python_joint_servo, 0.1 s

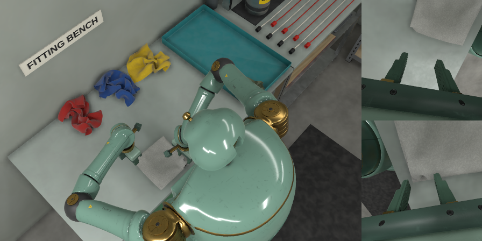R joints 79 24 -128 109 74 -64 28, 323 -88 801, -2 0 -100, 100 0 -2, 45. L joints 73 26 -89 99 100 -100 15, 445 103 920, 0 -6 -100, -100 0 0, 52. Torso joints 395. Base. Camera -127 427 2330, 34 -36 -87, -73 -69 1
right.servo_j([1.380, 0.419, -2.226, 1.907, 1.296, -1.116, 0.486])
right.gripper.move(0.045)
left.servo_j([1.277, 0.451, -1.557, 1.732, 1.741, -1.741, 0.262])
left.gripper.move(0.052)
torso.move(0.395)
base.move(0.000, 0.000, 0.000)

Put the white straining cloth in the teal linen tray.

right.servo_j([1.468, 0.473, -2.202, 1.986, 1.368, -1.133, 0.447])
left.servo_j([1.278, 0.450, -1.557, 1.731, 1.741, -1.742, 0.262])
